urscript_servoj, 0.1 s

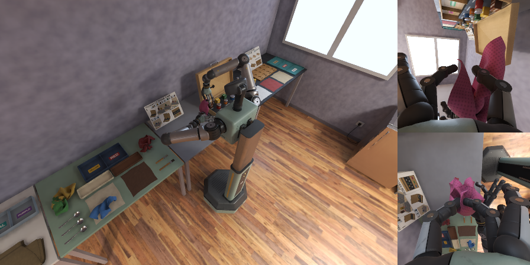R joints 143 18 -124 111 -58 41 0, 467 -80 483, 0 0 -100, -100 0 0, 0, tips 0 -12 143, 23 77 145, 0 5 143, -23 78 145. L joints 73 51 -116 124 15 2 -31, 433 -52 339, 24 -96 -17, 97 24 0, 27, tips 0 25 144, 23 -100 131, 0 -20 145, -23 -101 131. Torso joints 892. Base. Camera -516 891 1618, 49 -43 -76, -67 -74 -1
servoj([2.4930, 0.3173, -2.1607, 1.9368, -1.0175, 0.7220, -0.0086]) # right
rq_move(255) # right
set_thumb([0.000, -0.012, 0.143]) # right
set_index([0.023, 0.077, 0.145]) # right
set_middle([0.000, 0.005, 0.143]) # right
set_ring([-0.023, 0.078, 0.145]) # right
servoj([1.2759, 0.8921, -2.0159, 2.1704, 0.2698, 0.0302, -0.5435]) # left
rq_move(201) # left
set_thumb([0.000, 0.025, 0.144]) # left
set_index([0.023, -0.100, 0.131]) # left
set_middle([0.000, -0.020, 0.145]) # left
set_ring([-0.023, -0.101, 0.131]) # left
set_torso([0.892])
set_base([0.000, 0.000, 0.0000])

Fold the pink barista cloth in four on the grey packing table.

set_thumb([0.000, 0.005, 0.135]) # right
set_index([0.023, 0.078, 0.145]) # right
set_middle([0.000, -0.016, 0.131]) # right
rq_move(205) # left
set_thumb([0.000, 0.024, 0.145]) # left
set_index([0.023, -0.103, 0.129]) # left
set_middle([0.000, -0.019, 0.146]) # left
set_ring([-0.023, -0.103, 0.129]) # left
